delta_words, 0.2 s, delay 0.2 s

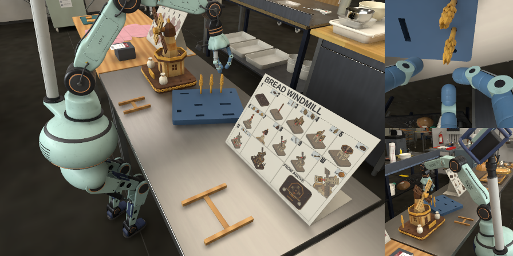R 144 531 1151, 25 96 -13, 46 0 89, 30, tips 0 -41 147, 12 7 146, -12 7 147. Base. Camera 690, 0 61 79, 100 0 0

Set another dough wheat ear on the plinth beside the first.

R right 1 down 6 away 1 ccw 1 close 2t500502500i498499500m502499500 B500500500
